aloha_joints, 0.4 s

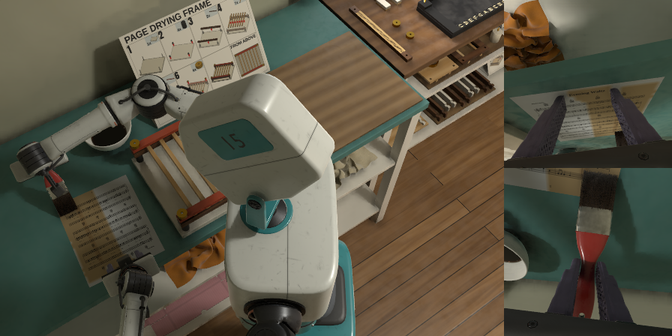R joints 95 20 -106 57 -110 84 -83, 672 -296 125, 27 -45 -85, 85 52 0, 23. L joints 70 26 -97 110 42 -47 -140, 443 -75 18, 35 -55 -76, 85 53 0, 66. Torso joints 344. Base. Camera 59 545 1438, 4 -55 -84, -100 -4 -2
[1.214, 0.460, -1.695, 1.917, 0.735, -0.826, -2.447, 0.51, 1.655, 0.358, -1.845, 0.987, -1.927, 1.466, -1.446, 0.18, 0.344, 0.000, 0.000, 0.000]

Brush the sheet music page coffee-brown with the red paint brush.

[1.212, 0.455, -1.700, 1.910, 0.738, -0.831, -2.446, 0.51, 1.644, 0.355, -1.863, 0.899, -1.959, 1.414, -1.508, 0.08, 0.344, 0.000, 0.000, 0.000]
